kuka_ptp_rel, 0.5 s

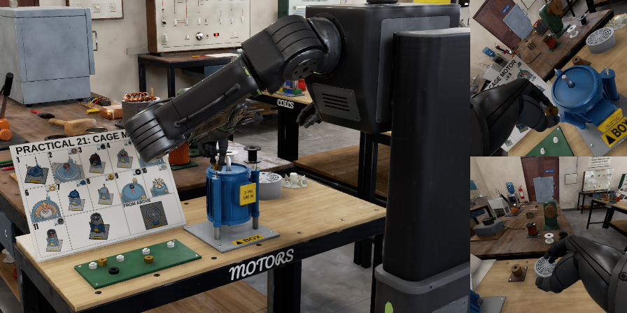R joints 42 70 -65 115 31 -28 102, 526 -223 1022, 23 67 -71, 95 -32 0, 35, tips 13 15 104, 20 63 105, 5 63 105, -8 34 55, -18 33 50. L joints 42 47 -68 125 22 -80 68, 455 131 971, 0 0 -100, -100 6 0, 7, tips 13 -25 104, 13 -53 105, 5 -38 53, -8 -35 47, -18 -35 43. Torso joints 841. Base. Camera -796 942 1412, 79 -55 -27, -57 -82 -1

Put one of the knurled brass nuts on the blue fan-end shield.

R: PTP_REL {A1 0.08, A2 0.06, A3 0.00, A4 0.08, A5 0.11, A6 -0.06, A7 -0.04}
R: GRIP(34.9)
L: PTP_REL {A1 1.53, A2 0.38, A3 -3.46, A4 -1.07, A5 -0.78, A6 1.92, A7 2.04}
L: GRIP(0.0)
